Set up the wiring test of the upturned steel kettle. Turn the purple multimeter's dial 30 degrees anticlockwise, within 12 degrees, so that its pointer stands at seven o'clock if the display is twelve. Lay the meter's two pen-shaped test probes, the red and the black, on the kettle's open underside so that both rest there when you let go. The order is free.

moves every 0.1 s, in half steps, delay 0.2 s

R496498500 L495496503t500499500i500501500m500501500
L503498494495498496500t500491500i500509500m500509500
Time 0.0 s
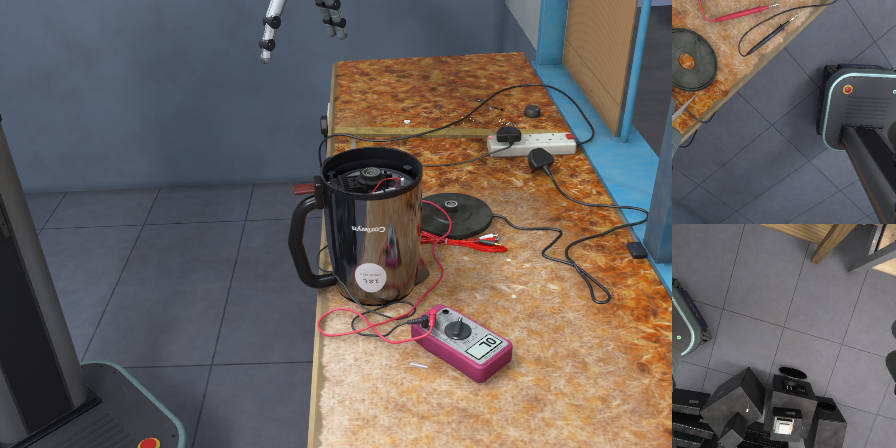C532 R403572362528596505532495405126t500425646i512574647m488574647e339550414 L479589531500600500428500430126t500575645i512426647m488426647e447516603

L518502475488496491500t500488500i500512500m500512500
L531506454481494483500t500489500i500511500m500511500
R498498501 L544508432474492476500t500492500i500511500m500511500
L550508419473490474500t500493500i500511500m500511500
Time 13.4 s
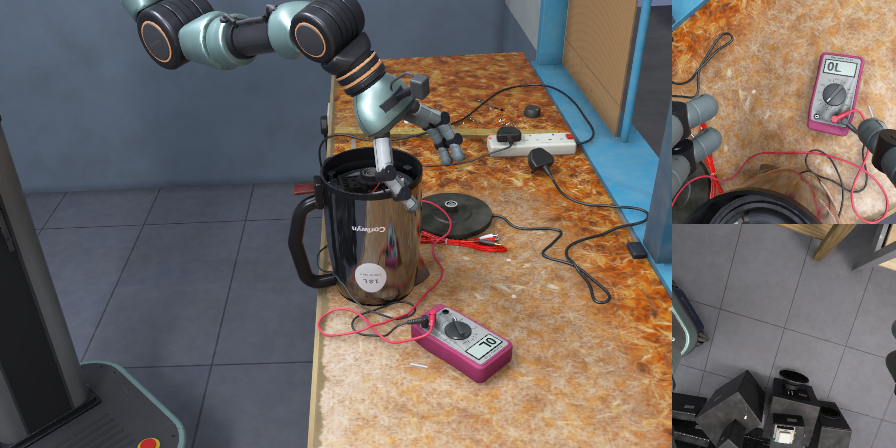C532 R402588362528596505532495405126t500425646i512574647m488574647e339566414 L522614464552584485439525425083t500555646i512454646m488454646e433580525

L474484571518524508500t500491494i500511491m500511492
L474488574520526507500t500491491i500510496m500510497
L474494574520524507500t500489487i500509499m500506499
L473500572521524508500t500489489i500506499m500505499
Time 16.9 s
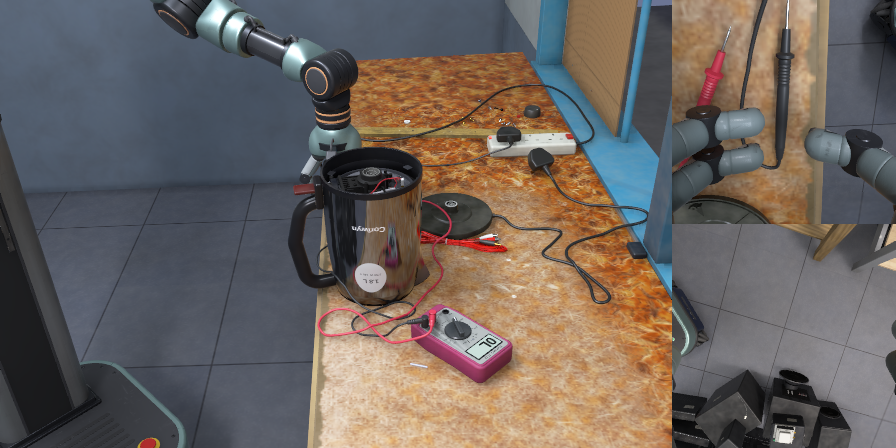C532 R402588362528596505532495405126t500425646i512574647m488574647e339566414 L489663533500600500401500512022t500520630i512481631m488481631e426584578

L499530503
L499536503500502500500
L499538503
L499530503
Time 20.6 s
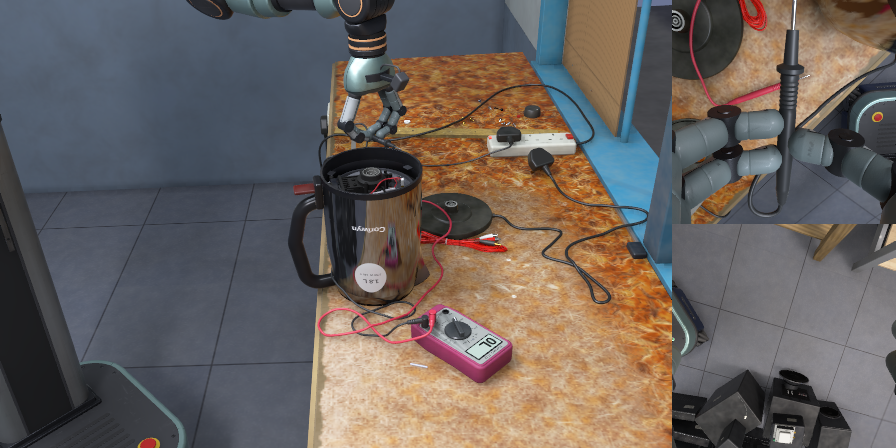C532 R403588362528596505532495405126t500425646i512574647m488574647e339566414 L506628522502600497422500437002t500511629i512491630m488492630e441574572

L497478467500484500500
L497490483
L498496497
hold
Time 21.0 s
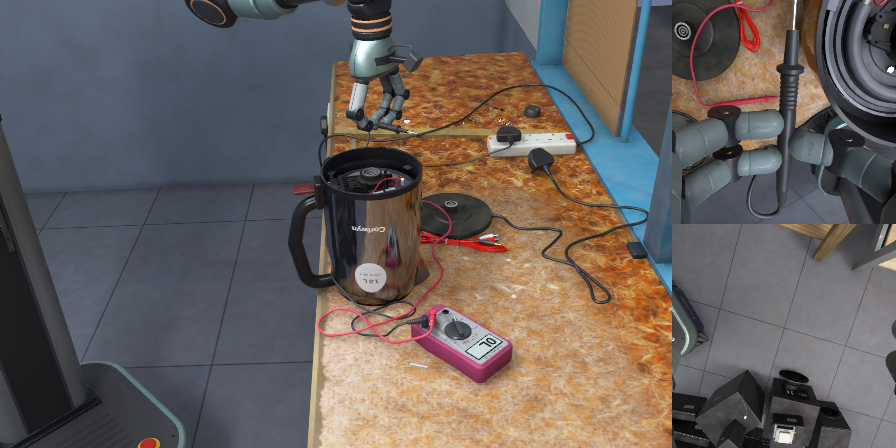C532 R403588362528596505532495405126t500425646i512574647m488574647e339566414 L507619512503600497435500424002t500511629i512491630m488492630e443575562

hold
hold
hold
hold
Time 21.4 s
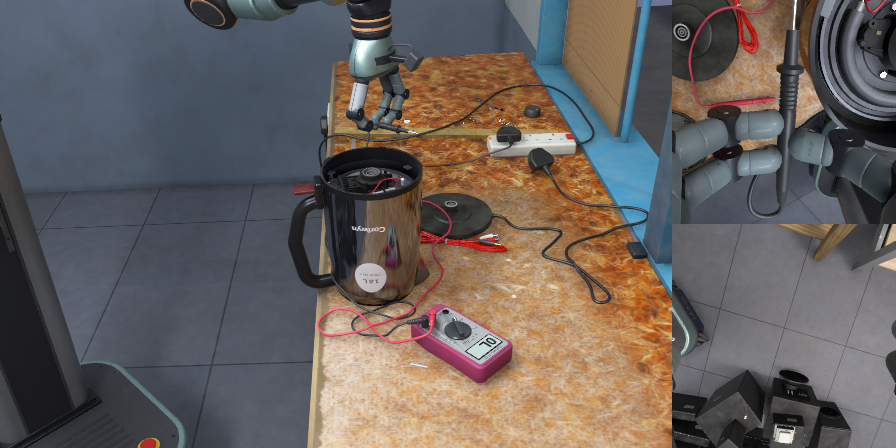C532 R402588362528596505532495405126t500425646i512574647m488574647e339566414 L507619511503600497435500424002t500511629i512491630m488492630e443575561

L496498500
hold
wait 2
L499490479501494502500
L497484455499490503500
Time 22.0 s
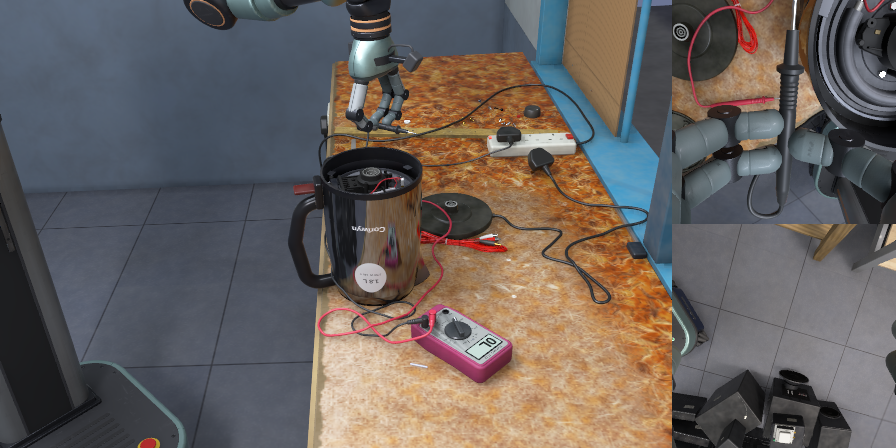C532 R402588362528596505532495405126t500425646i512574647m488574647e339566414 L507619511503600497435500424002t500511629i512491630m488492630e443575561

L485490435503488505500
L474502432509486507500
L473514451509490507500
L481524476505494504500
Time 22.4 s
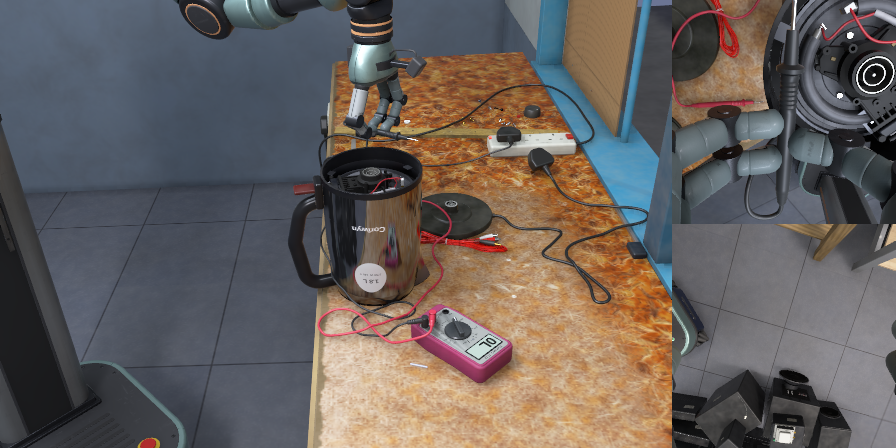C532 R403588362528596505532495405126t500425646i512574647m488574647e339566414 L505618501500600499441499419002t500511629i512492630m488492630e443576551

L491526496503498501500
L498522504
L498510504
L497502499t500494496i500505498m500505498
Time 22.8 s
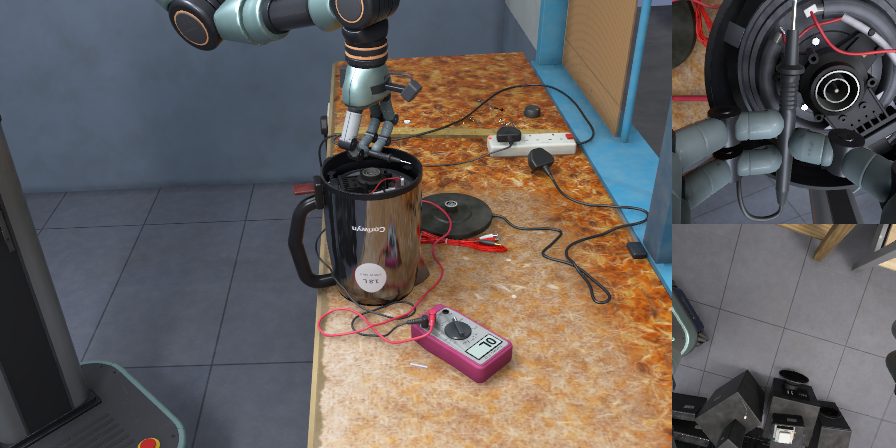C532 R402588362528596505532495405126t500425646i512574647m488574647e339566414 L502623496497600503444501417002t500511629i512492630m488492630e441578542

L497498499t500498498i500502499m500502499
Lt500501500i500499500m500499500
Lt500502500i500498500m500498500
Lt500503500i500496500m500496500
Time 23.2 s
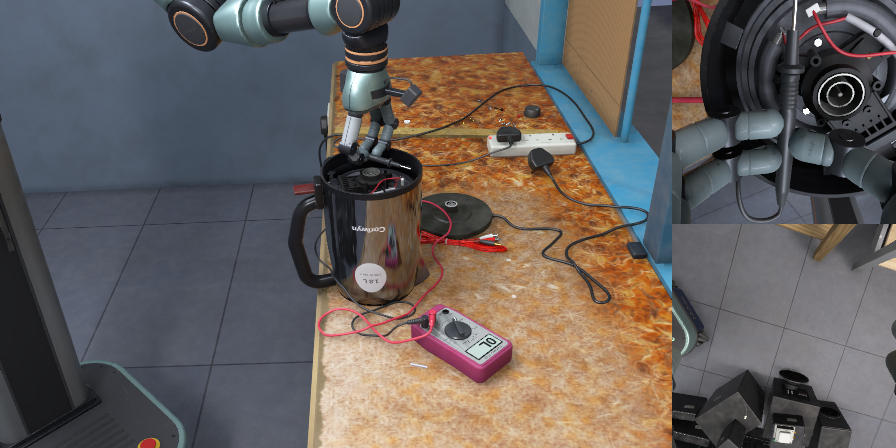C532 R402588362528596505532495405126t500425646i512574647m488574647e339566414 L502624496497600503444501417003t500512629i512491630m488491630e441578542

Lt500504500i500496500m500495500
L498498501t500507500i500492500m500492500
hold
Li500495500
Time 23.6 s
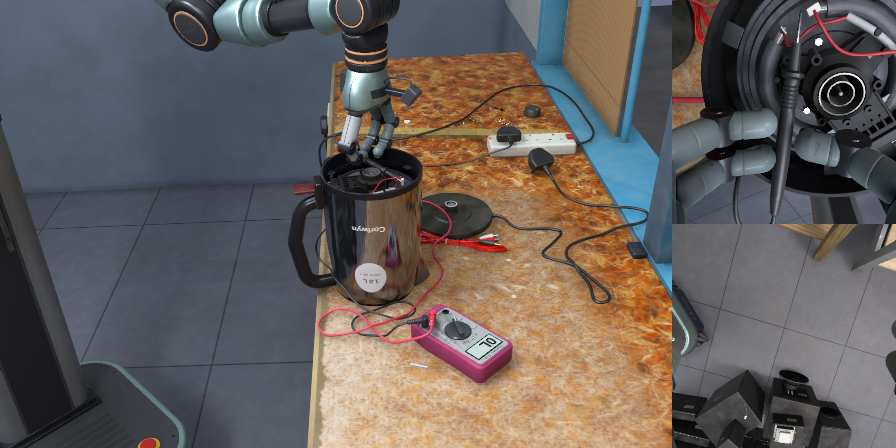C532 R402588362528596505532495405126t500425646i512574647m488574647e339566414 L502624496497600503444501417011t500515629i512487630m488487630e441578542

hold
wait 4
L498482501
L499468503
L505462509500508496500
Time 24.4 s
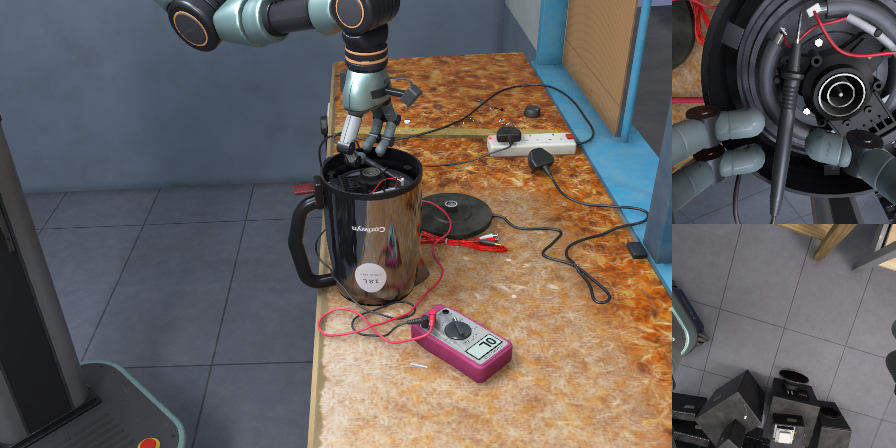C532 R402588362528596505532495405126t500425646i512574647m488574647e339566414 L502624496498600503444501417021t500520629i512481630m488482630e441578542

L514462520499518491500
L528468539500534484500
L539474554498550478500
L541486562499556475500
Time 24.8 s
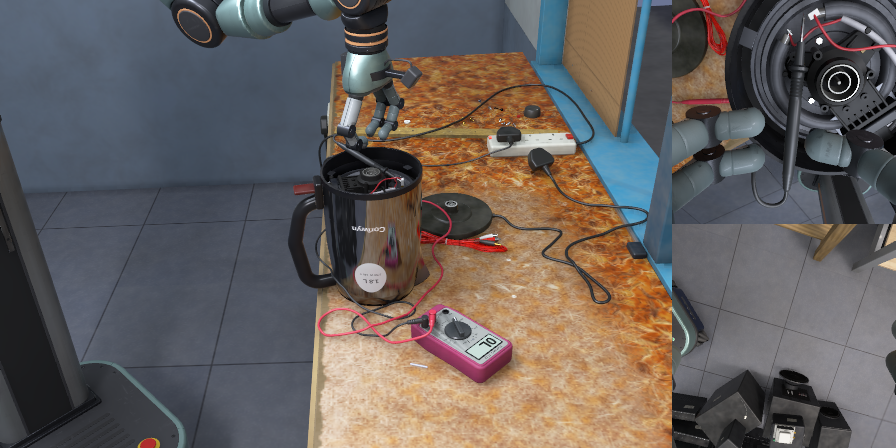C532 R402588362528596505532495405126t500425646i512574647m488574647e339566414 L504617498501600503439503421021t500520629i512481630m488482630e442577544

L539498565502560476500
L530520571502564480500
L522542573504564486500
L508560569507556496500
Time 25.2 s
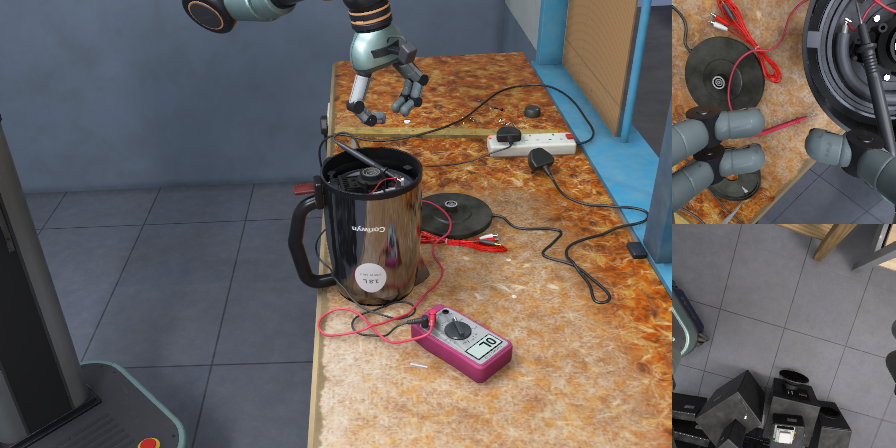C532 R402588362528596505532495405126t500425646i512574647m488574647e339566414 L514614510519598499414516452021t500520629i512481630m488482630e443576561

L496576565509552504500
L485582553509548511500
L478586545511546514500
L470588536514548515500
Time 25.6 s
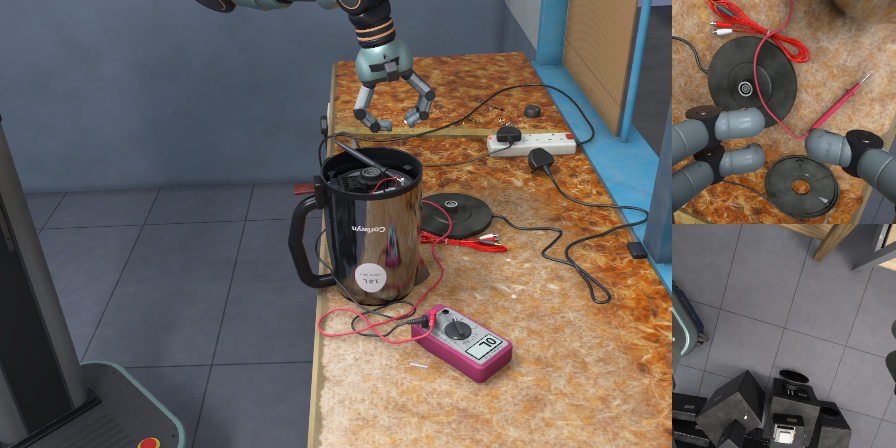C532 R402588362528596505532495405126t500425646i512574647m488574647e339566414 L517628525521598494402521494021t500520629i512481630m488482630e441573577

L466590529514550515500
L468586517509548516500
L473578505508540514500
L479560501505524509500
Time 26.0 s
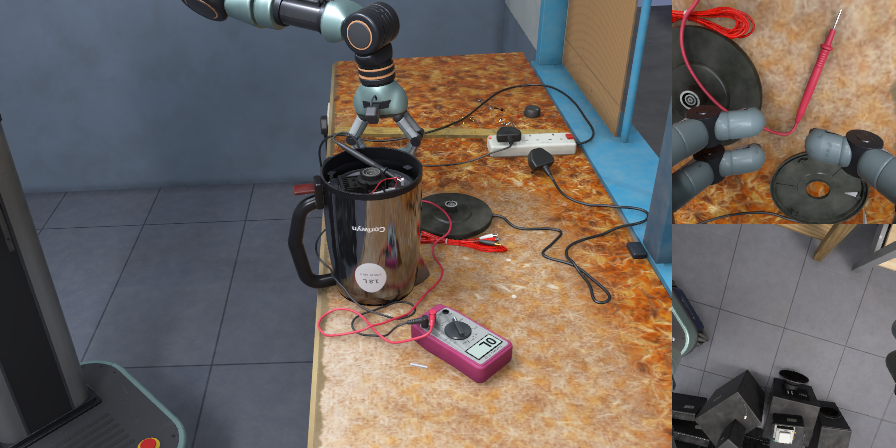C532 R403588362528596505532495405126t500425646i512574647m488574647e339566414 L511648534507600497405508531021t500520629i512481630m488482630e438576574

L488540500502512503500
L496516500
hold
hold
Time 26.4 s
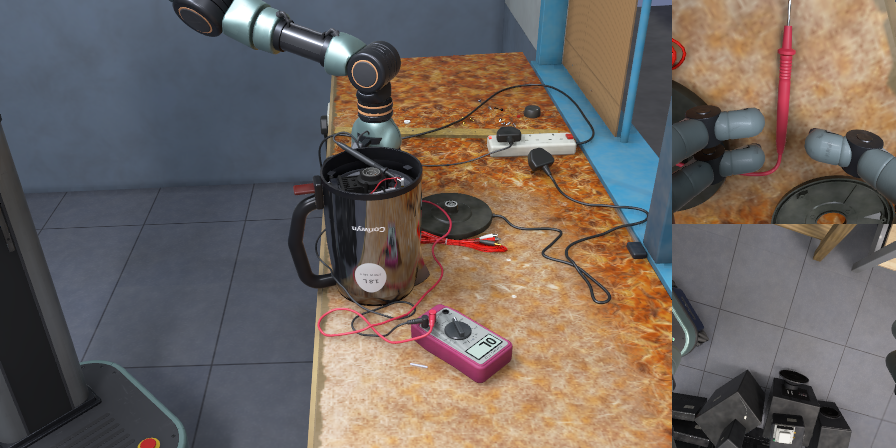C532 R403588362528596505532495405126t500425646i512574647m488574647e339566414 L507662535499600500413499550021t500520629i512481630m488482630e437580566

hold
hold
hold
L498496501
hold
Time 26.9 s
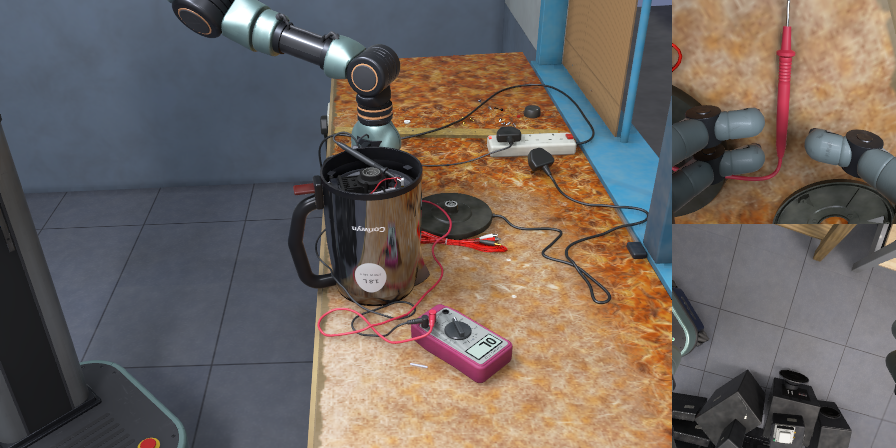C532 R402588362528596505532495405126t500425646i512574647m488574647e339566414 L507663535500600500414500550021t500520629i512481630m488482630e437580565

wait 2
L498512501
L498530501
L497540499
L500538500
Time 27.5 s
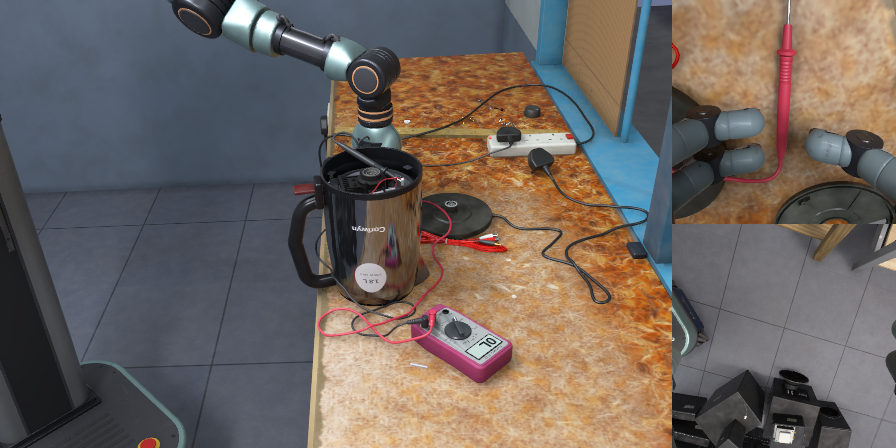C532 R402588362528596505532495405126t500425646i512574647m488574647e339566414 L507665535500600500414500550021t500520629i512481630m488482630e437580565

L498530501
L496520500
L498514501
L497514502
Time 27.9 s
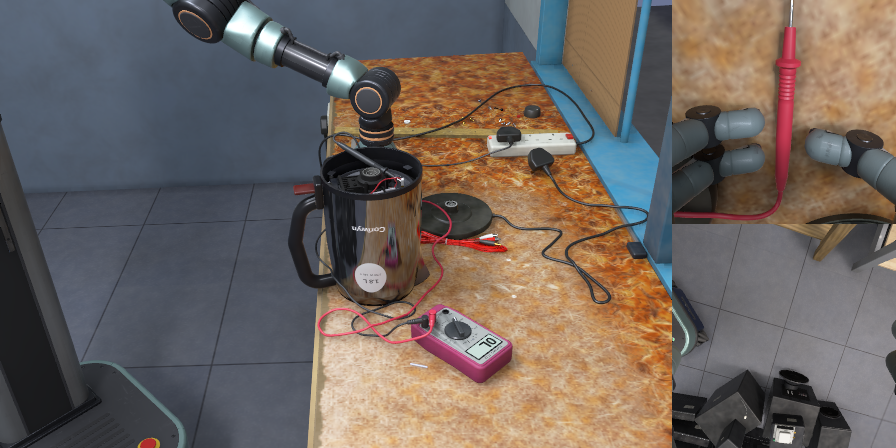C532 R403588362528596505532495405126t500425646i512574647m488574647e339566414 L507673535499600500414499550021t500520629i512481630m488482630e439580558

hold
L497500499
Lt500495500i500504500m500503500
Lt500494501m500504501
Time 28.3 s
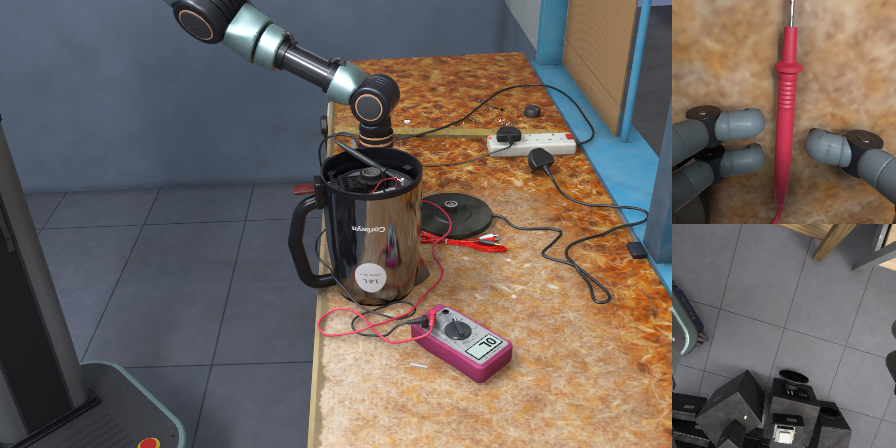C532 R402588362528596505532495405126t500425646i512574647m488574647e339566414 L507675535500600500414500550021t500520629i512482630m488482630e439579556

Li500504501m500504501
Lt500496500i500504500m500504500
Li500505500m500505500
Lt500497500i500505500m500505500
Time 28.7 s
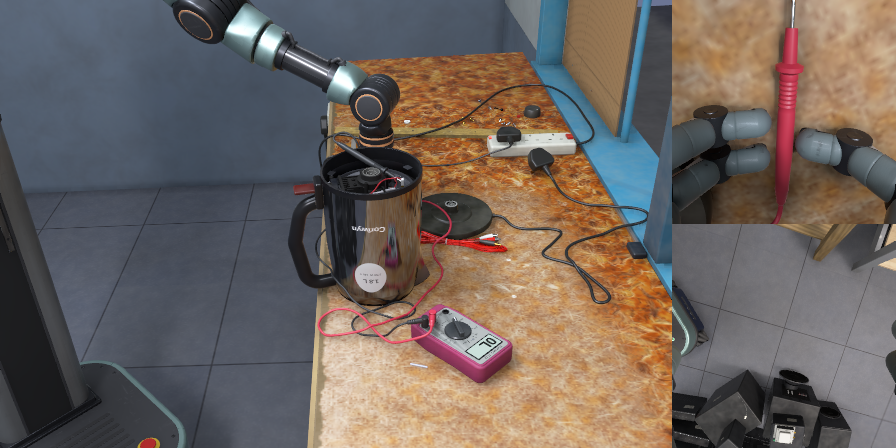C532 R402588362528596505532495405126t500425646i512574647m488574647e339566414 L507675535500600500414500550012t500515630i512485631m488485631e440579555

Lt500497500i500505500m500505500
Lt500501500i500502500m500505500
Lt500499499i500501499m500501499
L497498502t500496497i500503498m500503498
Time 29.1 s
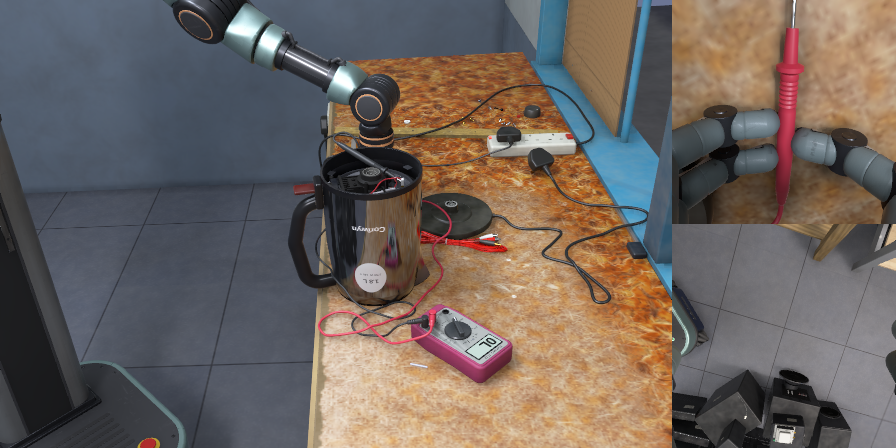C532 R402588362528596505532495405126t500425646i512574647m488574647e339566414 L507675535500600500414500550005t500513630i512490631m488490631e440579555

L497488502t500492495i500506497m500504497
L498476501t500492495i500506497m500505497
L500464500499502498500t500492496i500507497m500507497
L502452499499506498500
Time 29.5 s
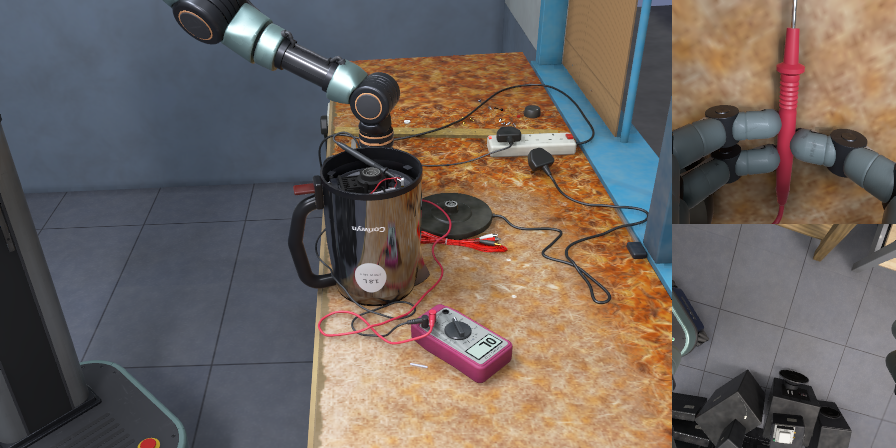C532 R403588362528596505532495405126t500425646i512574647m488574647e339566414 L507674535500600500414500550004t500512628i512491630m488491630e439580556

L511432498498516501500
L520414495498526501500t500492496
L530404492497534499500
L534404487496538498500
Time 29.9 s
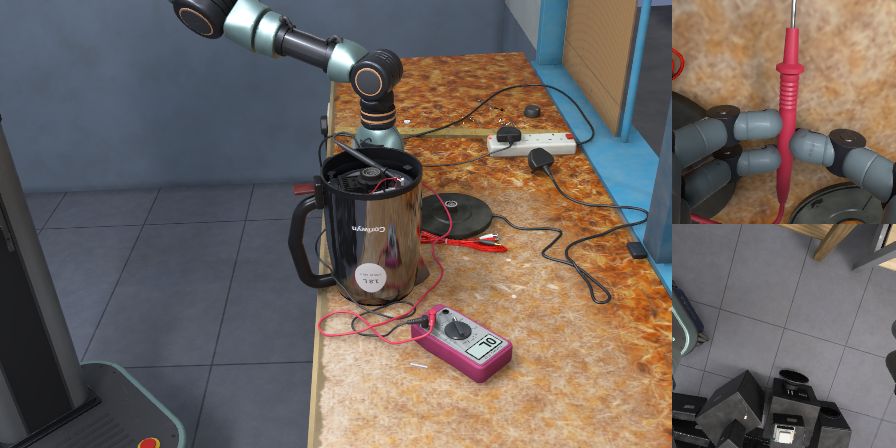C532 R402588362528596505532495405126t500425646i512574647m488574647e339566414 L509662534500600500418500558003t500512629i512491630m488491630e438580563

L537402480496540498500
L537402476497540499500t500492495i500507496m500507496
L533402469497538499500
L523408461496536498500
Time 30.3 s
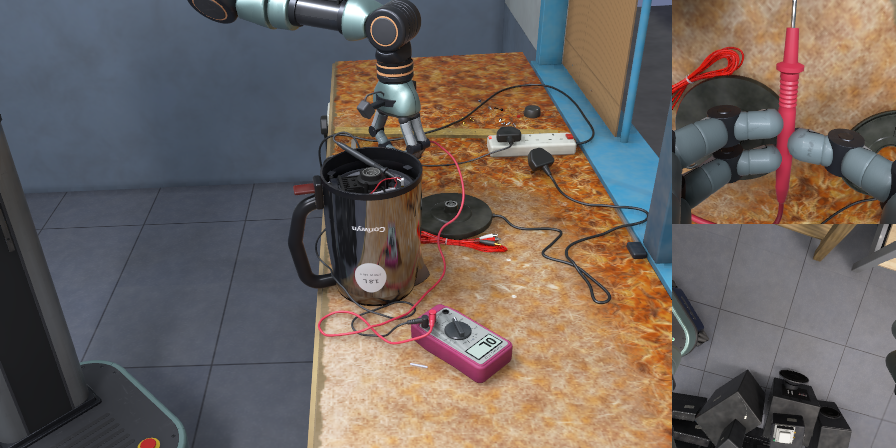C532 R403588362528596505532495405126t500425646i512574647m488574647e339566414 L517641531501600497438503579002t500511629i512491630m488492630e443574566

L515416454498532497500
L506426450501528497500
L500446456501522497500
L496468470499514498500
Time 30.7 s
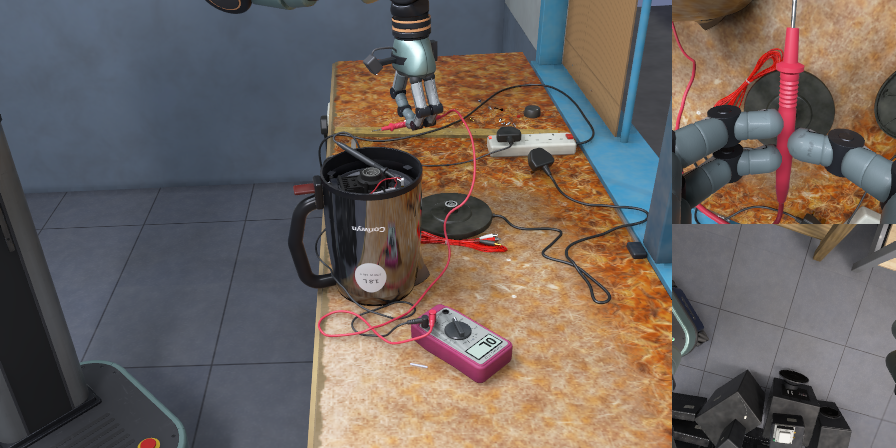C532 R403588362528596505532495405126t500425646i512574647m488574647e339566414 L522622521502600495461505592002t500511629i512491630m488492630e449569561

L495484484500508500500
hold
hold
hold
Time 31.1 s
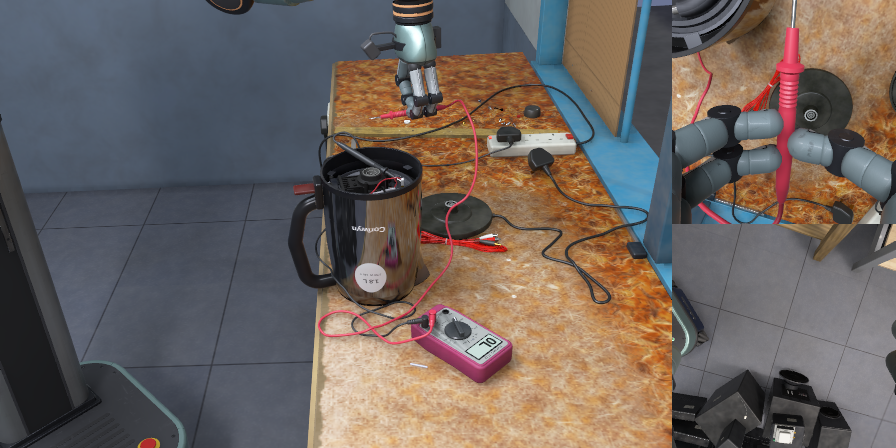C532 R403588362528596505532495405126t500425646i512574647m488574647e339566414 L522616515502600495471505595002t500511629i512491630m488492630e451568556

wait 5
L490494483501506497500
L484490461500514496500
L478486439500520493500
L470482422500524493500
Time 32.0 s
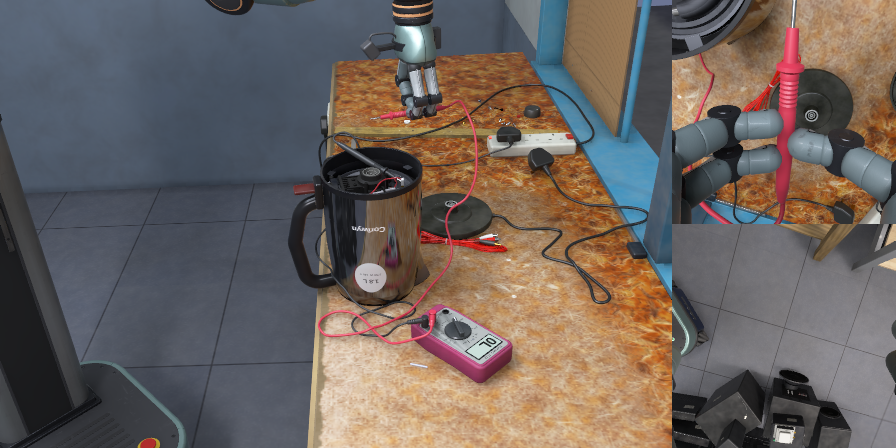C532 R403588362528596505532495405126t500425646i512574647m488574647e339566414 L522616514503600495472505596002t500511629i512491630m488492630e450568555

L465482416502528492500
L461484414501530490500
L458496413501532490500
L457510416502534487500
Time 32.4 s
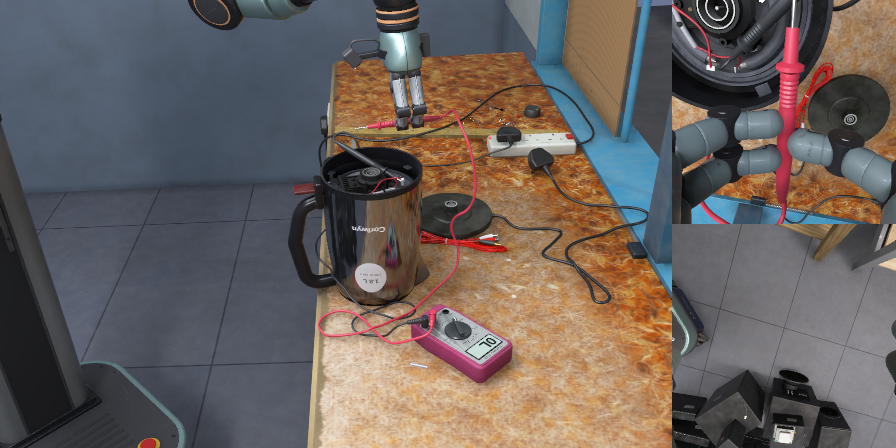C532 R403588362528596505532495405126t500425646i512574647m488574647e339566414 L516613498507600495490506599002t500511629i512491630m488492630e447572545

L466528434502530487500
L476538456501524490500
L487538478501514495500
L496528493
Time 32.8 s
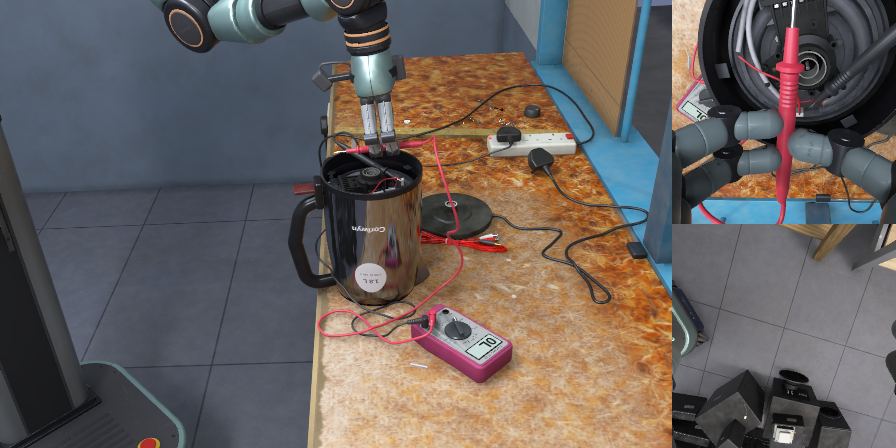C532 R402588362528596505532495405126t500425646i512574647m488574647e339566414 L509616481514599494514504599002t500511629i512491630m488492630e440577534

L498524501
L497520502
L497510502
Lt500494497i500505498m500506497
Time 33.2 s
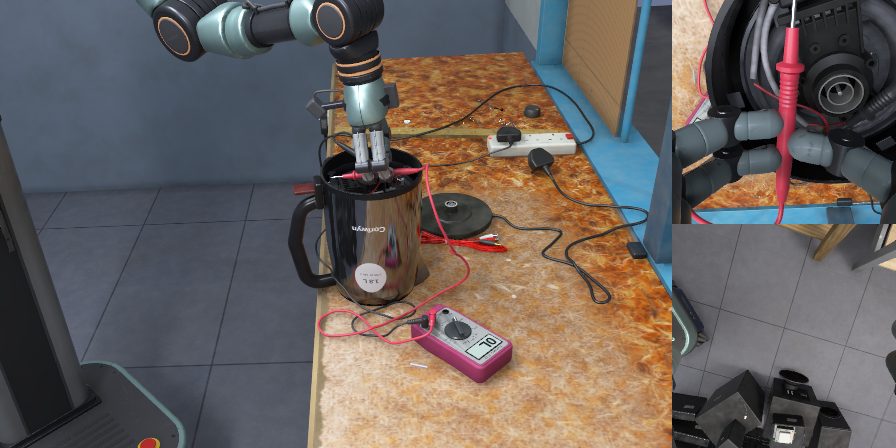C532 R402588362528596505532495405126t500425646i512574647m488574647e339566414 L507623477516598494521503598002t500511629i512491630m488492630e437579531

Lt500498499i500502499m500502499
Lt500501500i500499500m500499500
Lt500502500i500498500m500498500
Lt500503500i500497500m500496500
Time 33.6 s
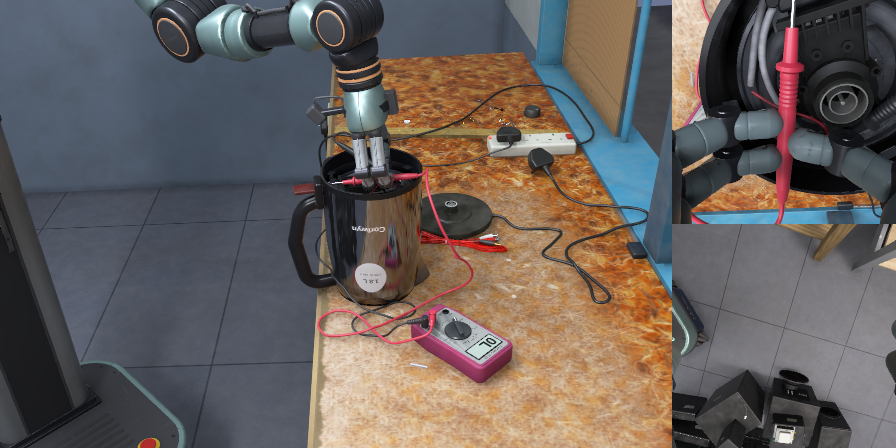C532 R402588362528596505532495405126t500425646i512574647m488574647e339566414 L507625477516598494521503598002t500511629i512491630m488492630e436579531

Lt500504500i500496500m500496500
Lt500507500i500492500m500492500
Lm500493500
Li500495500
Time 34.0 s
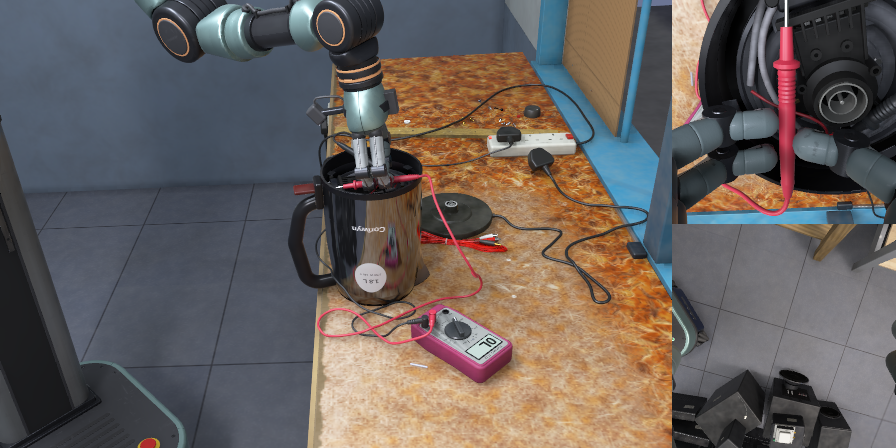C532 R402588362528596505532495405126t500425646i512574647m488574647e339566414 L507625477516598494520503598009t500514629i512488630m488488630e437579532

hold
hold
hold
hold
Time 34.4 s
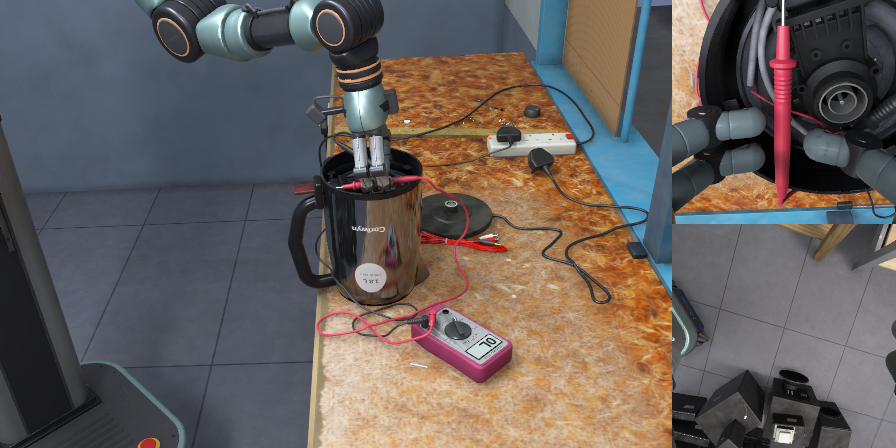C532 R402588362528596505532495405126t500425646i512574647m488574647e339566414 L507625477516598494520503598021t500520629i512482631m488482630e437579532

hold
hold
hold
hold
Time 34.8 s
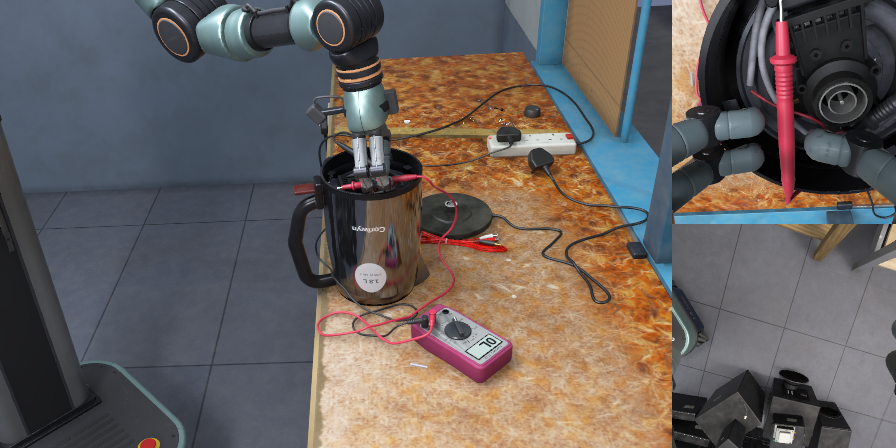C532 R402588362528596505532495405126t500425646i512574647m488574647e339566414 L507625477516598494520503598022t500520629i512481631m488481631e437579532

hold
L498484501
L498468501
L495458499498500497500
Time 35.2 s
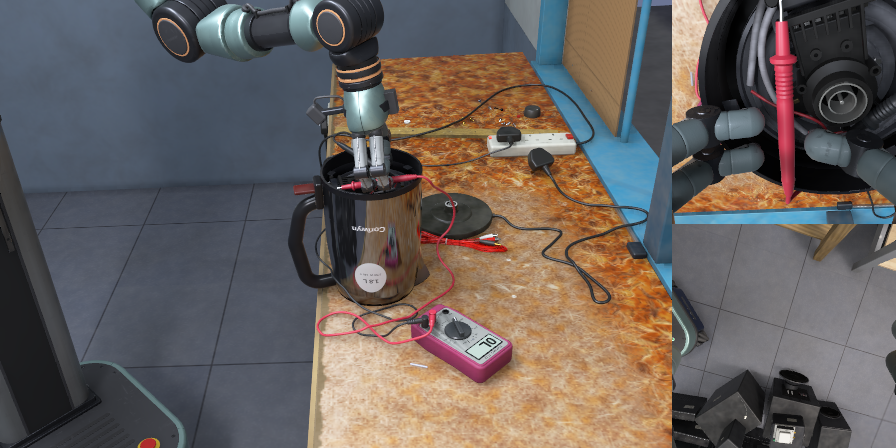C532 R402588362528596505532495405126t500425646i512574647m488574647e339566414 L507624478516598494520503598022t500520629i512481631m488481631e437579532

L487456498497500490500t500503500i500496500m500496500
L474456495492502479500t500511501i500488500m500488500
L457456490485502467500t500513502i500486502m500486502
L443454490480500458500
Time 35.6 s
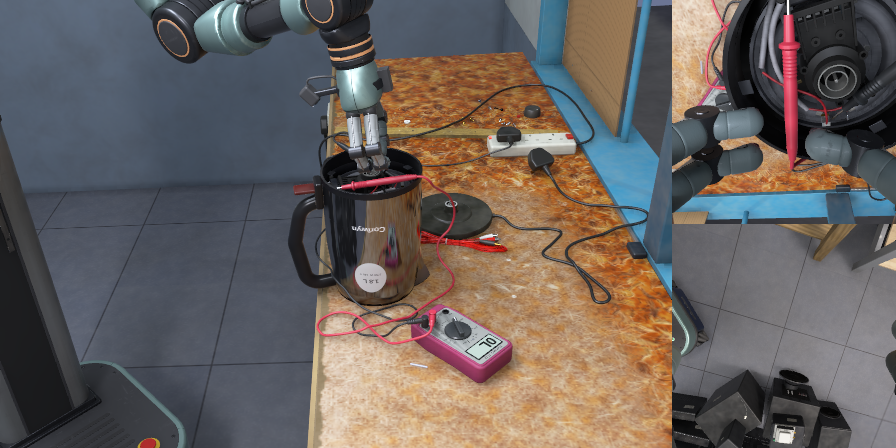C532 R403588362528596505532495405126t500425646i512574647m488574647e339566414 L506616477522597491521504598025t500522629i512480631m488480631e436580532

L432452491477500453500i500495501m500495501
L423448492472500452500t500502500i500498500m500498500
L417444493469502451500
L420444494468502454500
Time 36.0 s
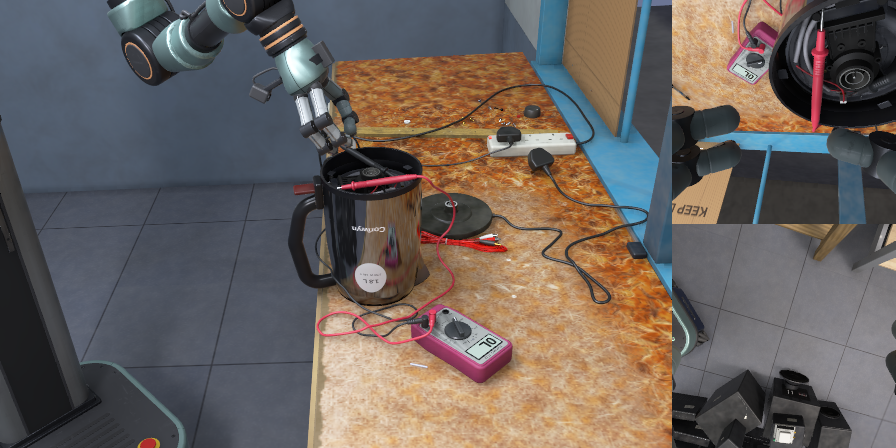C532 R402588362528596505532495405126t500425646i512574647m488574647e339566414 L494605474551583477524512596048t500533631i512468632m488468632e420591540

L425446495471502459500
L444458500478502471500
L469474502488500484500
L489488502
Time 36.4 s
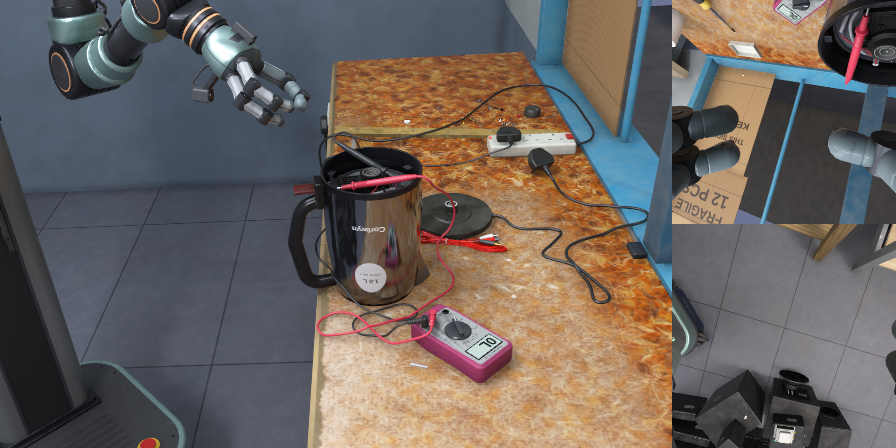C532 R402588362528596505532495405126t500425646i512574647m488574647e339566414 L477593472572556460531525592050t500534631i512467632m488467632e387598543

L498496501498500497500
hold
L498500504
hold
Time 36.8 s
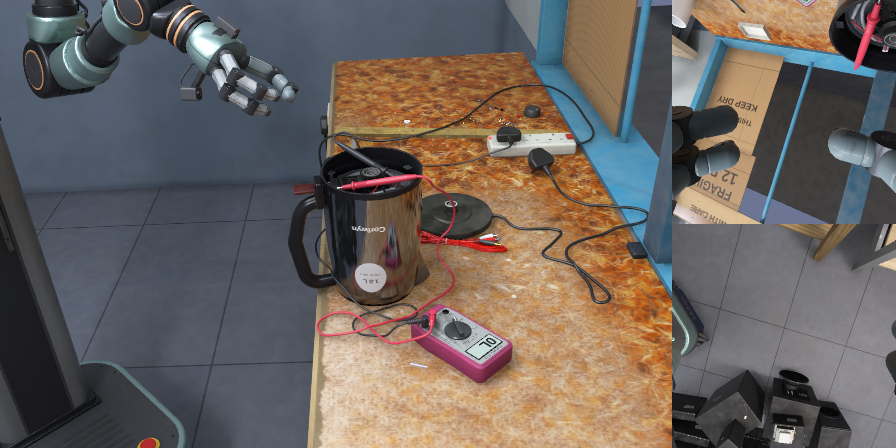C532 R402589362528596505532495405126t500425646i512574647m488574647e339566414 L475591472575551458533526591050t500534631i512467632m488467632e376597542

hold
hold
hold
hold
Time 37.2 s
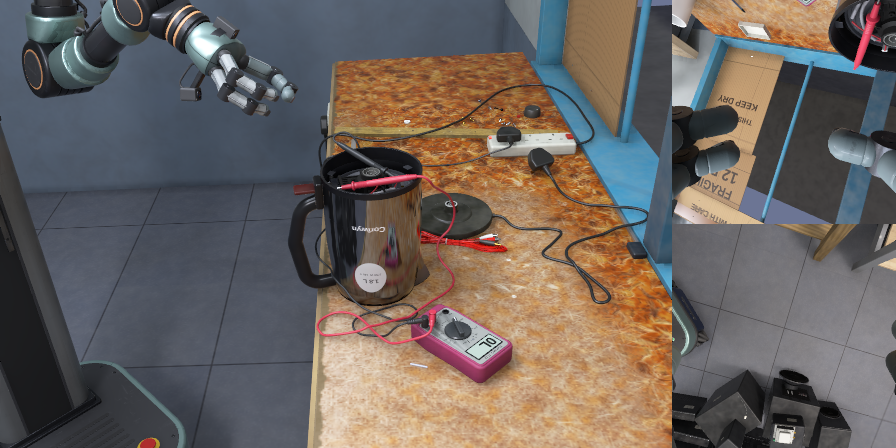C532 R402588362528596505532495405126t500425646i512574647m488574647e339566414 L475591473575551458533526591050t500534631i512467632m488467632e376597542

hold
hold
hold
hold
hold
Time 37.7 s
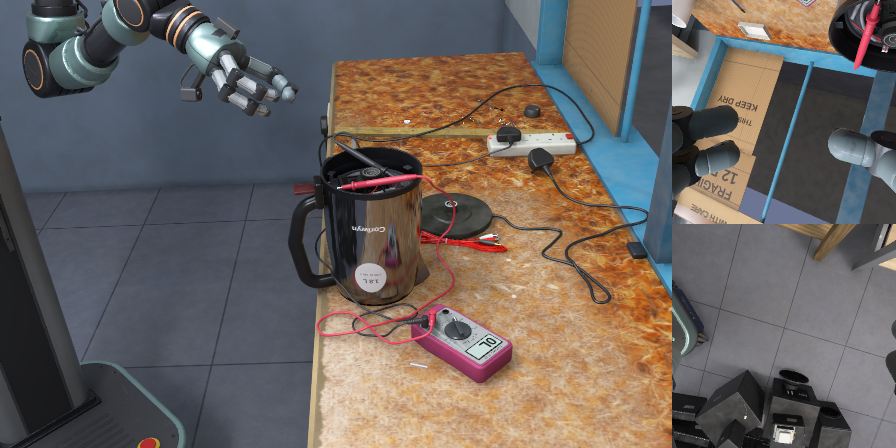C532 R402588362528596505532495405126t500425646i512574647m488574647e339566414 L475591473575551458533526591050t500534631i512467632m488467632e376597542

hold
hold
hold
hold
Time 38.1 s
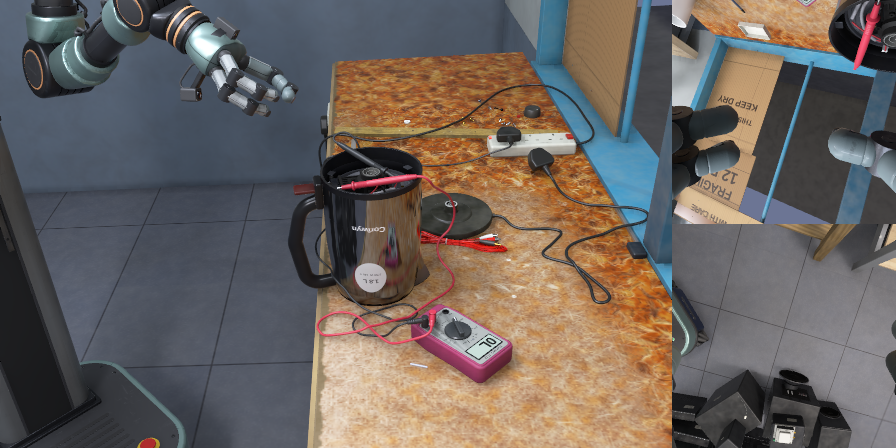C532 R402588362528596505532495405126t500425646i512574647m488574647e339566414 L475591473575551458533526591050t500534631i512467632m488467632e376597542

done
